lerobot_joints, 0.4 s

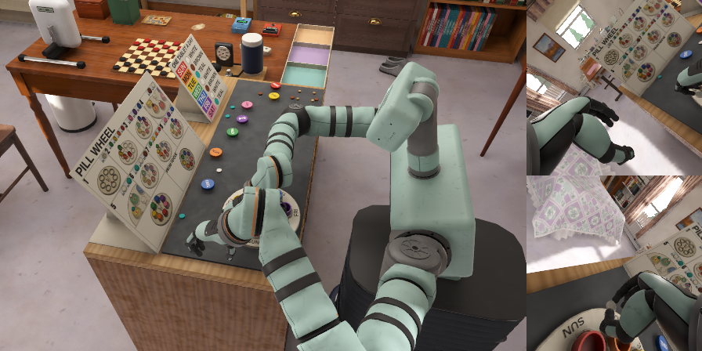R joints 104 20 -60 94 90 -113 104, 516 127 58, -3 -3 -100, 92 38 -3, 5, tips 15 26 91, 15 51 91, 5 36 59. L joints 105 99 -53 116 124 -99 73, 510 300 209, 0 -1 -100, -100 7 0, 45, tips 13 -11 105, 18 -69 106, 3 -68 105. Torso joints 114. Camera 325 713 881, 15 -68 -72, -98 -22 1
{"right_j1.pos": 104.0, "right_j2.pos": 20.0, "right_j3.pos": -59.8, "right_j4.pos": 94.3, "right_j5.pos": 90.5, "right_j6.pos": -112.9, "right_j7.pos": 104.4, "right_grip.pos": 7, "right_thumb_x.pos": 14.9, "right_thumb_y.pos": 25.8, "right_thumb_z.pos": 90.7, "right_index_x.pos": 15.0, "right_index_y.pos": 51.1, "right_index_z.pos": 91.3, "right_middle_x.pos": 5.0, "right_middle_y.pos": 36.3, "right_middle_z.pos": 58.9, "left_j1.pos": 104.8, "left_j2.pos": 99.1, "left_j3.pos": -52.5, "left_j4.pos": 116.5, "left_j5.pos": 124.0, "left_j6.pos": -98.6, "left_j7.pos": 73.3, "left_grip.pos": 56, "left_thumb_x.pos": 12.6, "left_thumb_y.pos": -10.6, "left_thumb_z.pos": 104.7, "left_index_x.pos": 18.2, "left_index_y.pos": -68.5, "left_index_z.pos": 105.6, "left_middle_x.pos": 3.2, "left_middle_y.pos": -68.3, "left_middle_z.pos": 105.2, "t1.pos": 114.5}

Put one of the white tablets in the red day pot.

{"right_j1.pos": 103.6, "right_j2.pos": 25.3, "right_j3.pos": -61.0, "right_j4.pos": 104.8, "right_j5.pos": 97.5, "right_j6.pos": -116.1, "right_j7.pos": 110.6, "right_grip.pos": 4, "right_thumb_x.pos": 14.9, "right_thumb_y.pos": 27.4, "right_thumb_z.pos": 90.3, "right_index_x.pos": 15.0, "right_index_y.pos": 49.6, "right_index_z.pos": 90.6, "right_middle_x.pos": 5.0, "right_middle_y.pos": 36.4, "right_middle_z.pos": 58.9, "left_j1.pos": 104.7, "left_j2.pos": 99.1, "left_j3.pos": -52.5, "left_j4.pos": 116.4, "left_j5.pos": 123.9, "left_j6.pos": -98.6, "left_j7.pos": 73.2, "left_grip.pos": 57, "left_thumb_x.pos": 12.7, "left_thumb_y.pos": -9.9, "left_thumb_z.pos": 104.7, "left_index_x.pos": 18.2, "left_index_y.pos": -68.7, "left_index_z.pos": 105.6, "left_middle_x.pos": 3.2, "left_middle_y.pos": -68.7, "left_middle_z.pos": 106.0, "t1.pos": 114.4}
